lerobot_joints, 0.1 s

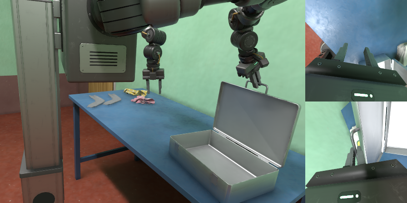R joints 107 11 -115 87 -58 -16 73, 686 -90 369, 58 4 -82, -81 -5 -58, 8. L joints 95 51 -115 127 -71 -18 46, 424 331 234, 14 3 -99, 87 -48 11, 50. Torso joints 880. Base. Camera -77 -765 541, 39 87 -29, 92 -39 8
{"right_j1.pos": 106.9, "right_j2.pos": 10.8, "right_j3.pos": -115.5, "right_j4.pos": 87.2, "right_j5.pos": -57.9, "right_j6.pos": -16.2, "right_j7.pos": 72.5, "right_grip.pos": 7, "left_j1.pos": 94.8, "left_j2.pos": 51.0, "left_j3.pos": -114.6, "left_j4.pos": 127.3, "left_j5.pos": -70.6, "left_j6.pos": -18.1, "left_j7.pos": 45.5, "left_grip.pos": 45, "t1.pos": 880.4, "forward.pos": 0.0, "left.pos": 0.0, "turn_left.pos": 0.0}

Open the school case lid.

{"right_j1.pos": 106.3, "right_j2.pos": 10.3, "right_j3.pos": -115.7, "right_j4.pos": 85.4, "right_j5.pos": -57.1, "right_j6.pos": -15.6, "right_j7.pos": 71.0, "right_grip.pos": 5, "left_j1.pos": 94.8, "left_j2.pos": 51.0, "left_j3.pos": -114.6, "left_j4.pos": 127.2, "left_j5.pos": -70.6, "left_j6.pos": -18.0, "left_j7.pos": 45.4, "left_grip.pos": 45, "t1.pos": 880.3, "forward.pos": -0.1, "left.pos": 0.0, "turn_left.pos": 0.0}
